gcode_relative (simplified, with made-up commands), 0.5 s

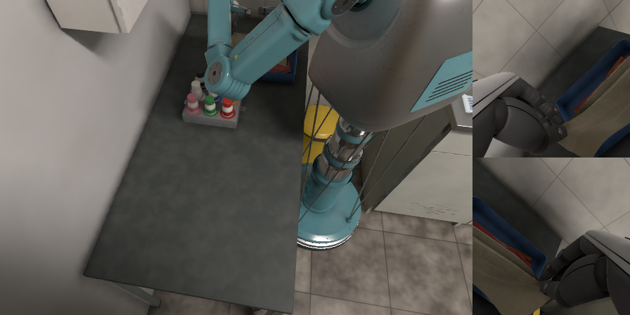R 339 114 234, -2 -2 -100, 80 -60 0, 0, tips 15 48 122, 20 59 125, 5 60 123. L 443 273 235, 3 2 -100, -83 56 -1, 0, tips 19 -41 123, 22 -56 125, 5 -52 123. Base. Camera -426 642 885, 49 -22 -84, -41 -91 0

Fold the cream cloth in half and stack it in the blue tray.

G4 P0
